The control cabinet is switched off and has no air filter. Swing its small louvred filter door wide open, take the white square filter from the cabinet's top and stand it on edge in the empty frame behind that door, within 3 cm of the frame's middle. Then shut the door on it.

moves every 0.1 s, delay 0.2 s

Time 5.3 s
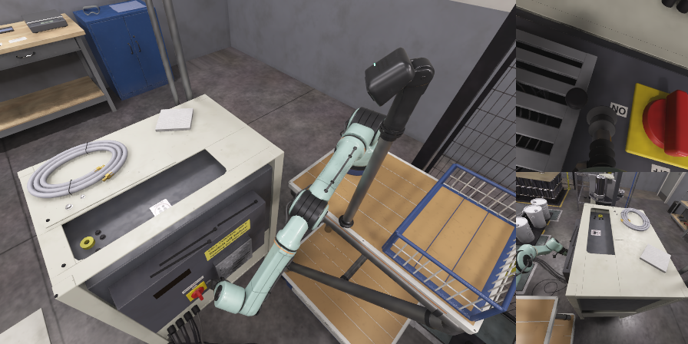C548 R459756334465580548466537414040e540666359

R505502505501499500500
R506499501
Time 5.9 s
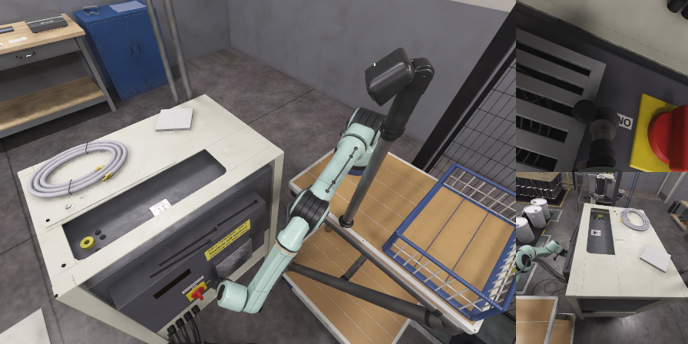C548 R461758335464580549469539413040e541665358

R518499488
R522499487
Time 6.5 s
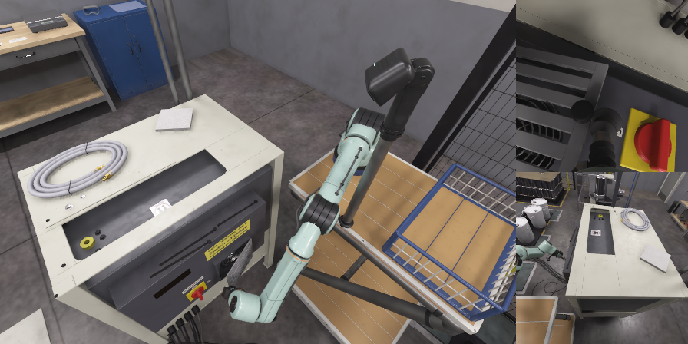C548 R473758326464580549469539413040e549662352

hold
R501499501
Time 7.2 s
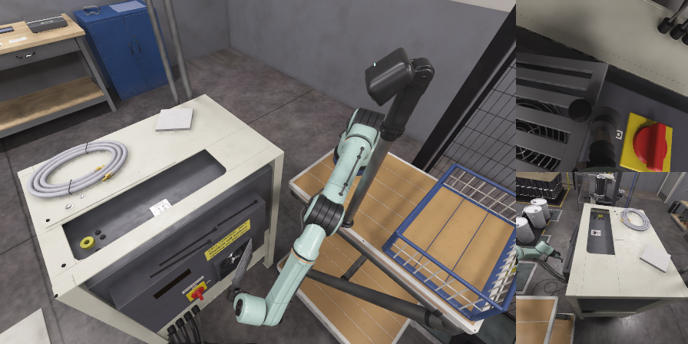C548 R475758325466580549469539413040e549661352

R492493503499501494500
R495492505500501494500
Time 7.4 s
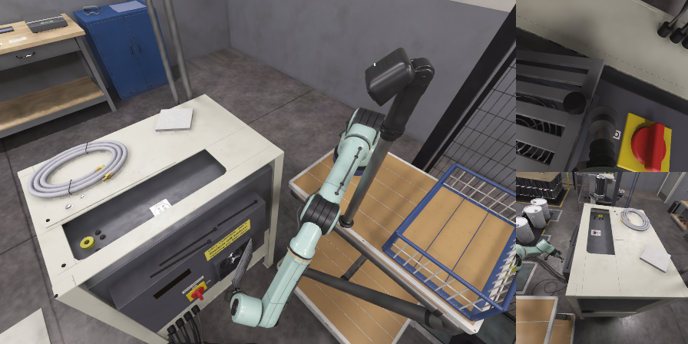C548 R474757324470582548469540414040e546663354

R500491505500501493500
R505489505500502492500
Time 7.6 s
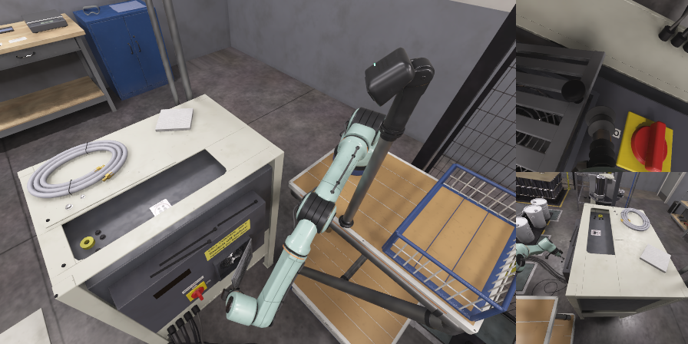C548 R472755326475584549471541414040e544663356

R509487506500502492500
R515487504500501491500
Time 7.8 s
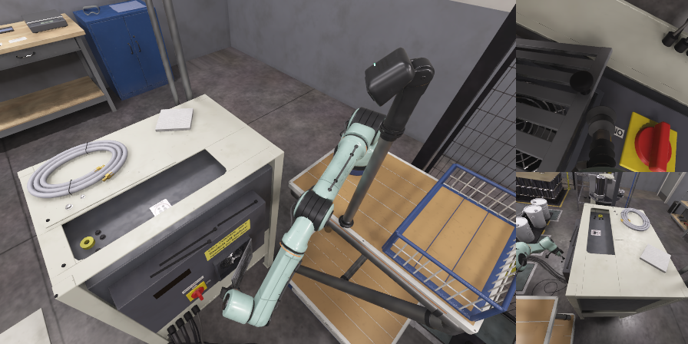C548 R473754326479585548472542414040e543662356

R520486499499502490500
R527483497498503488500
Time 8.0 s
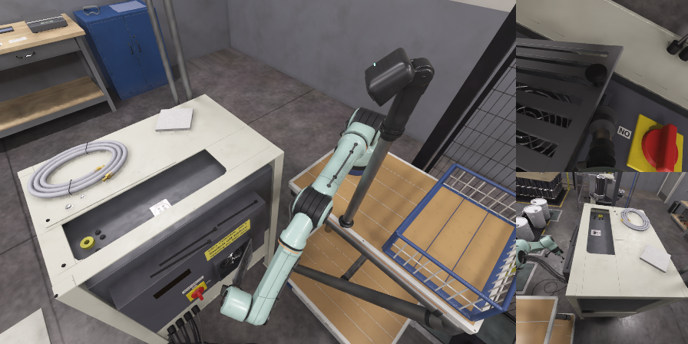C548 R476750327487586548475544414040e541655356

R534479499497503486500
R539477502495504485500
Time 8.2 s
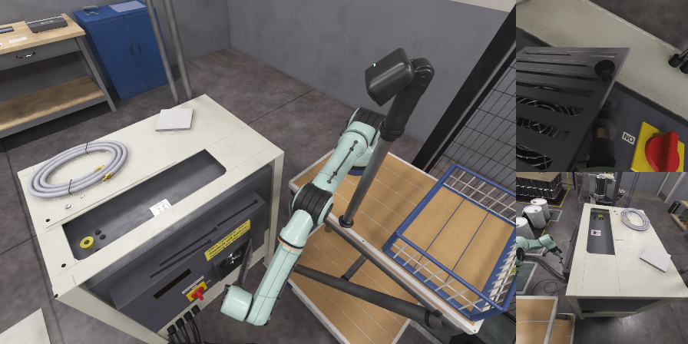C548 R481747326495588547477545414040e541650356

R541478505493504485500e491452510
R543481505490503487500
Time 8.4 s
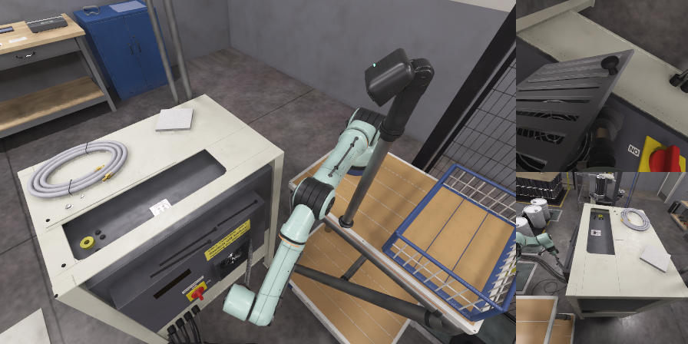C548 R488744325503589545479544413040e541646356

R544486508489502489500
R543489513489501491500
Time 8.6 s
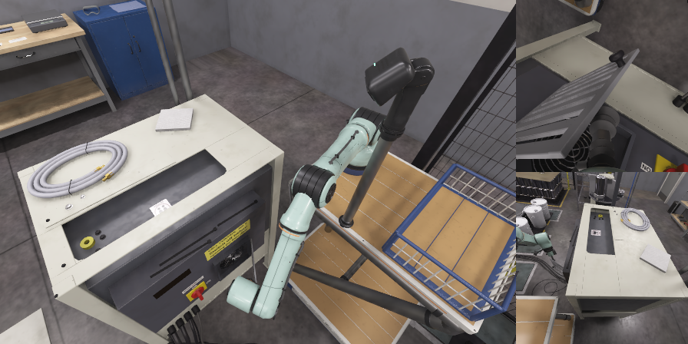C548 R497740326514591538481541411040e539635358

R542492517490500493500
R537494521491499495500
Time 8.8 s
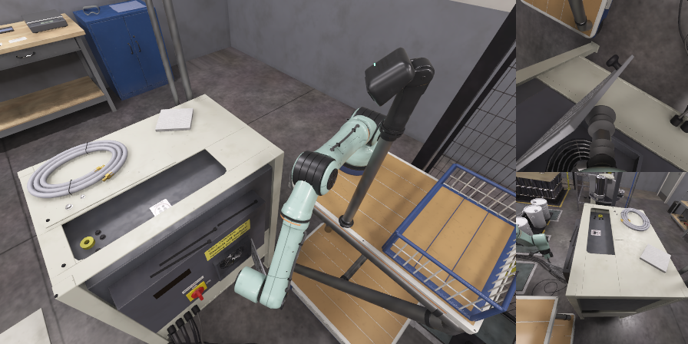C548 R507737328521593530483534408040e538624361

R531495523492499496500
R524497519494499497500
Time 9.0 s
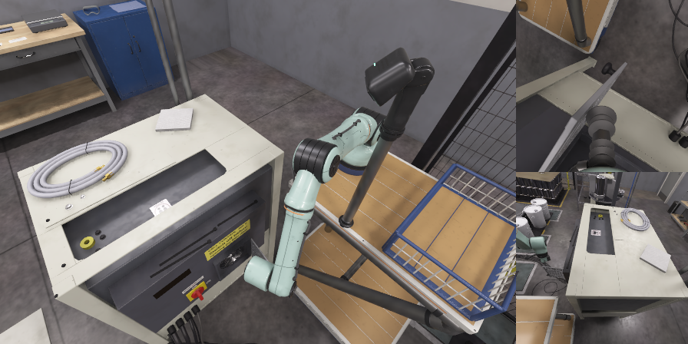C548 R517735334526594522485526405040e538612366

R516498513496499499500
R508498506
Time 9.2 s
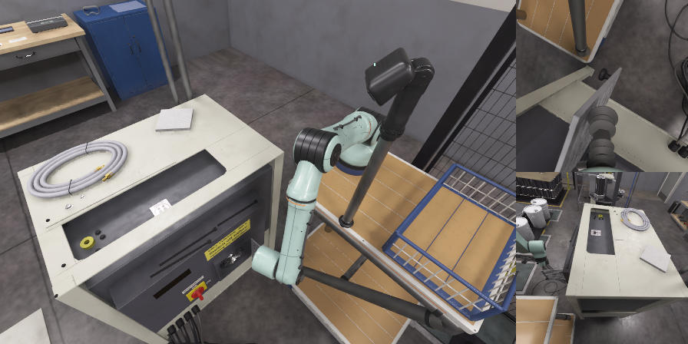C548 R523735338528595517487522403040e538607368

R503499502
hold
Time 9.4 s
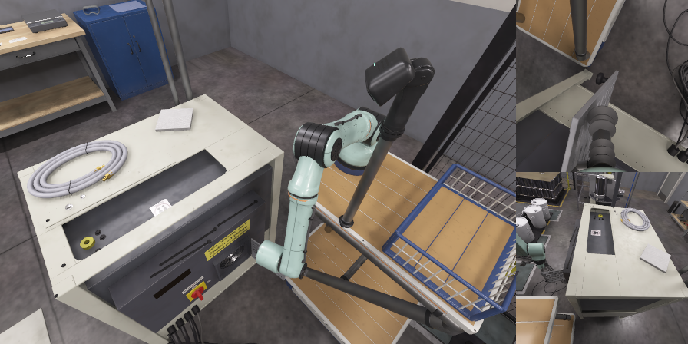C548 R524734340528595516487520403040e538606369

hold
hold
R494490499499499500500
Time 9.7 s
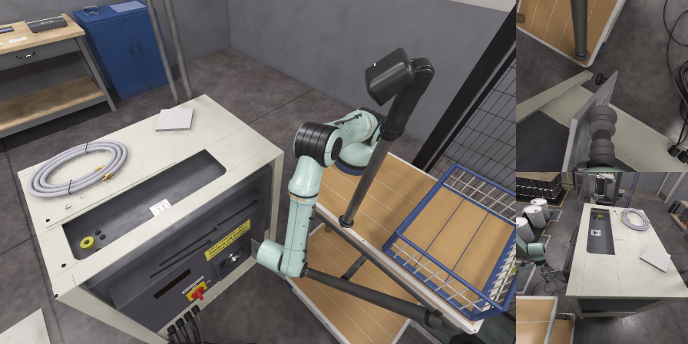C548 R525735340528595516487520403040e538605369

R487479498499498500500
R482470502499498501500
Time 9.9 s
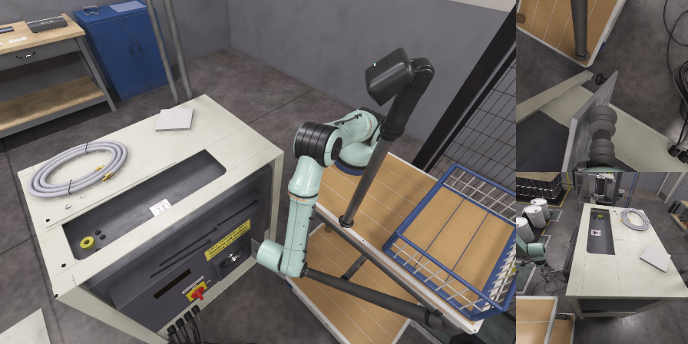C548 R523733340528595516488520403040e538605370

R479464507499497502500
R479461515498496502500
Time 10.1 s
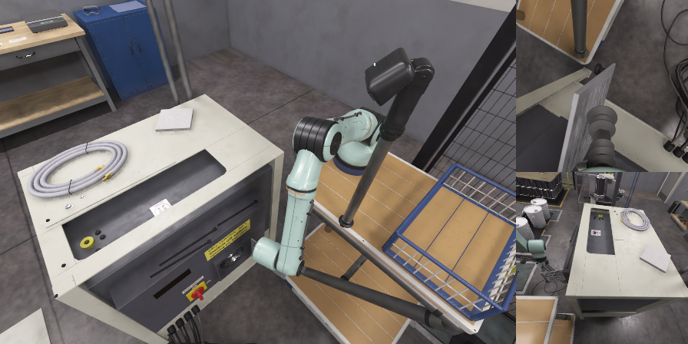C548 R519727340527595515489519402040e538601373

R480460521498495502500
R481459525498495503500
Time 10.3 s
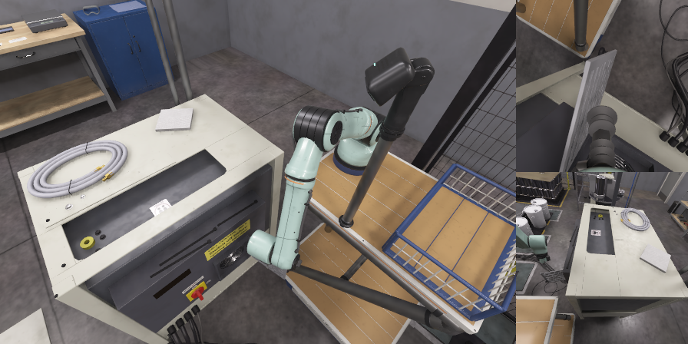C548 R515720341525596515491518402040e538598375

R481459525498496503500
R482458525498496502500
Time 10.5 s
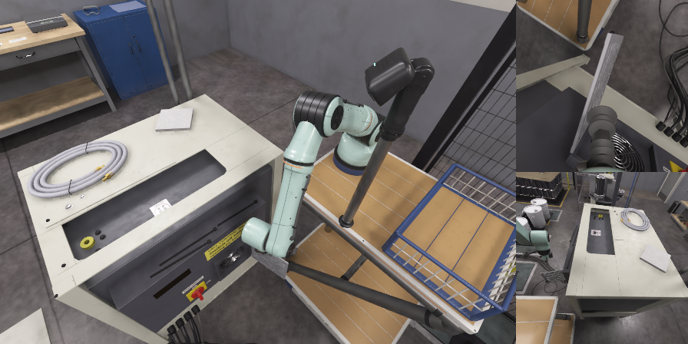C548 R511711347523596514495516401040e538591380

R484457524498496502500
R485456523499496502500
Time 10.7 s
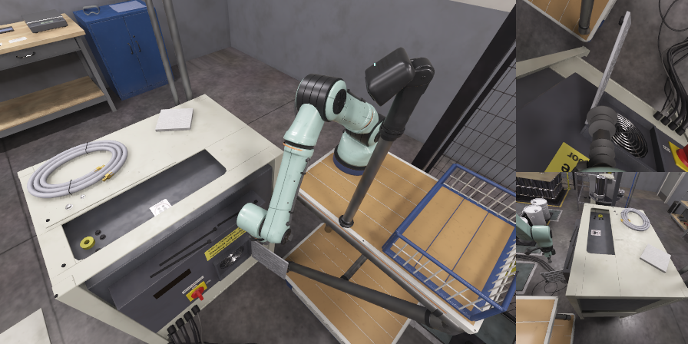C548 R506702353520597513497514401040e539583387

R485456522499496502500
R485455520498496502500
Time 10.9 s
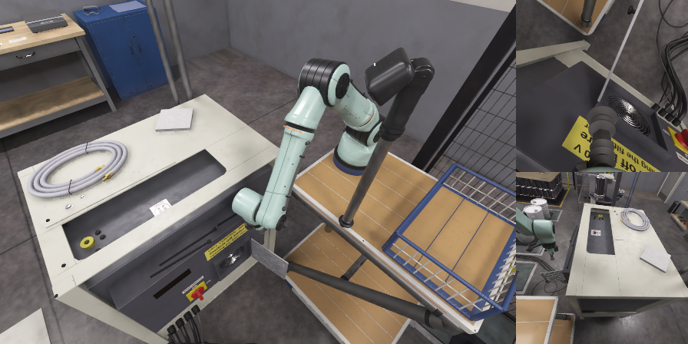C548 R502690359518598512501512401040e542574396

R486454520499496501500
R486454520499497501500
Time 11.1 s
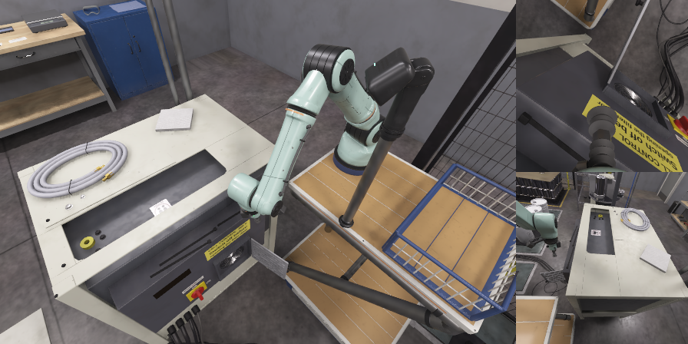C548 R499683363517598511503511401040e544571399

R486455521499497502500
R485457524499496502500
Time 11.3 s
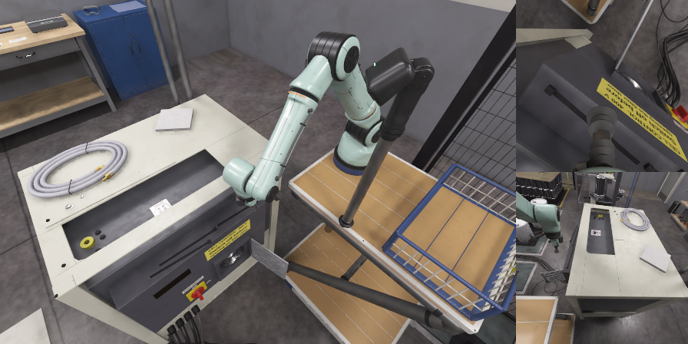C548 R496672367515598511506510401040e547566405

R482460527498496502500
R479465530498497502500
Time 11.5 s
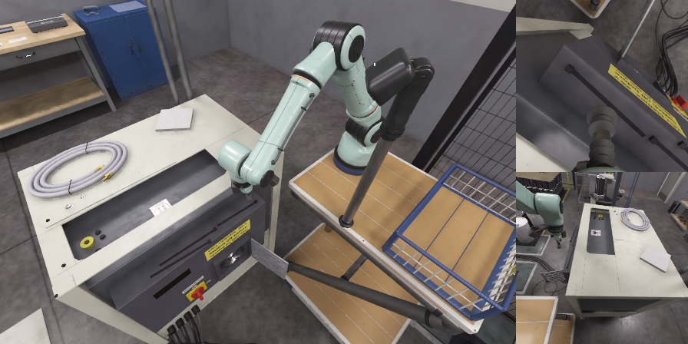C548 R491660374513599510509508401040e551560412

R478470534499497501500
R476475537499496502500
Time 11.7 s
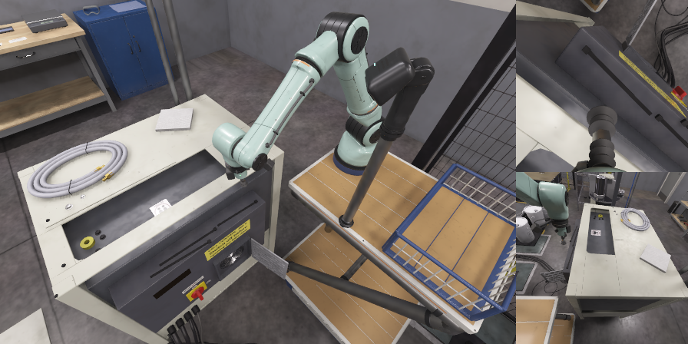C548 R486652381511599508511507401040e553558417

R475481540499496502500
R474488542499497502500
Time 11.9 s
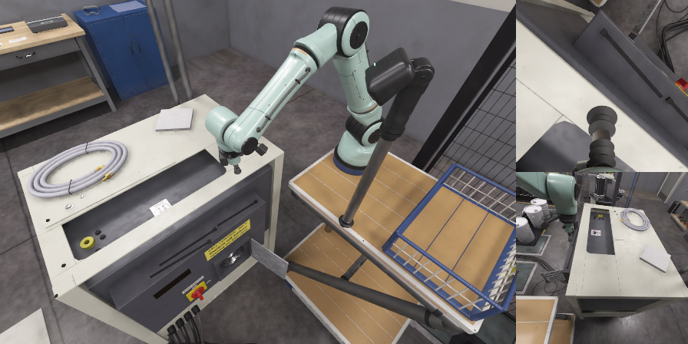C548 R481647389510599507514506401040e553557421

R473494542499497502500
R473497543499497501500
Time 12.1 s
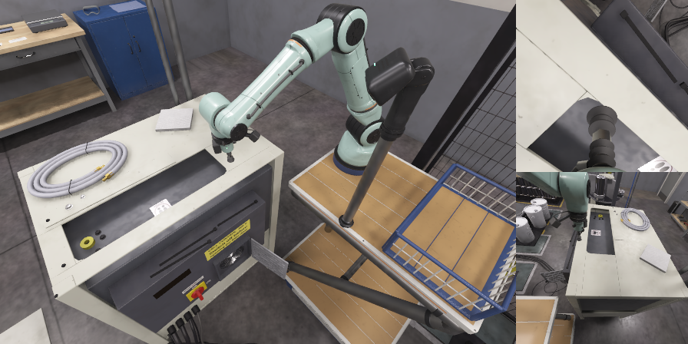C548 R475644399508599507517505402040e552557425

R473500543499498501500
R474502543499498502500
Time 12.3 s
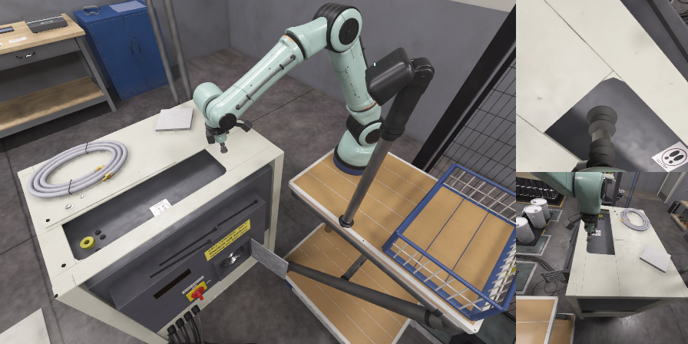C548 R469643408507600506519504402040e549558428

R474501543499498502500
R473501544499498502500
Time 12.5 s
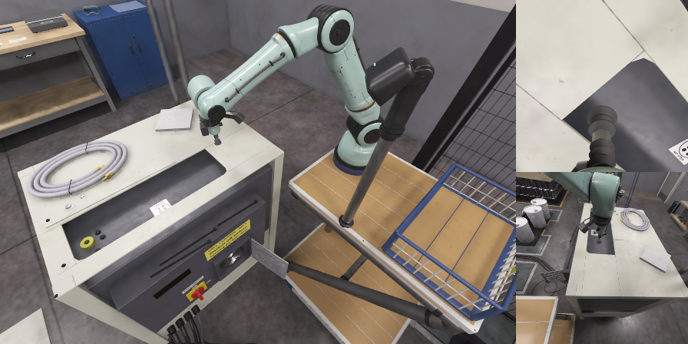C548 R464644416507600505520504402040e547559430

R473501543499497502500
R473501543499497501500
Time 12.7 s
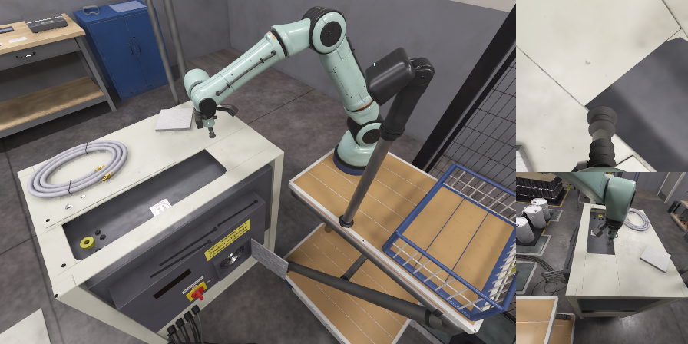C548 R458644426505600504521503402040e544561434

R474501543499497501500
R474502543499498502500
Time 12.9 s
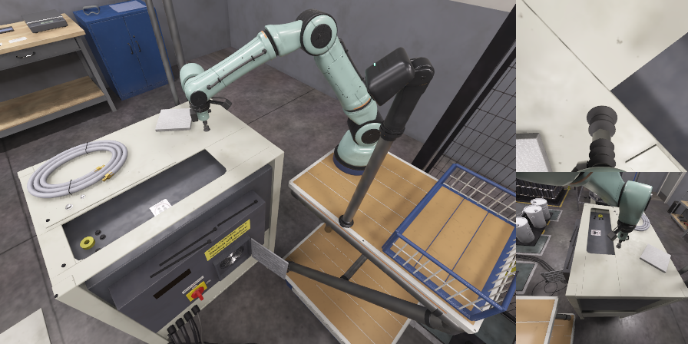C548 R452645435504600503524502403040e540564438

R473501543499498502500
R473501543499497502500
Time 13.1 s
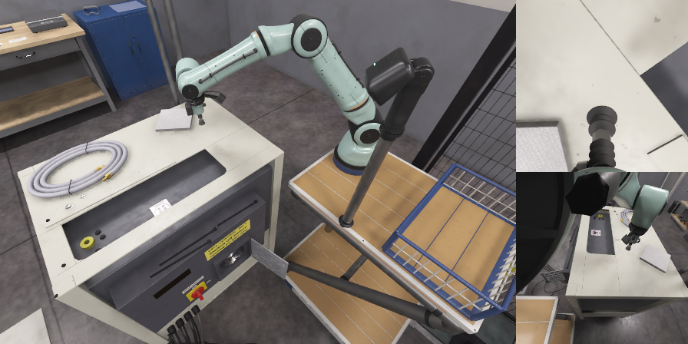C548 R444645448503600502526501403040e533569444

R474501542499497502500
R477501539499498502500
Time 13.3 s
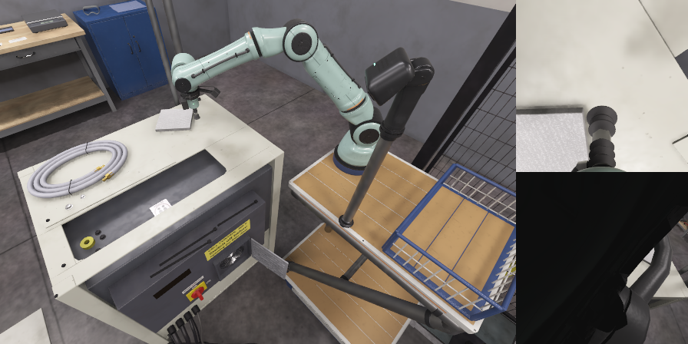C548 R439646455502600502527501404040e531572447

R480501534499498501500
R485500525
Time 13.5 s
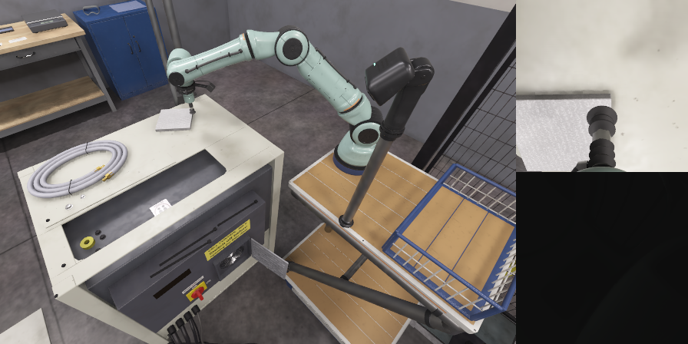C548 R432646467501600500530500405040e524580453

R490499517500499501500
R496498508
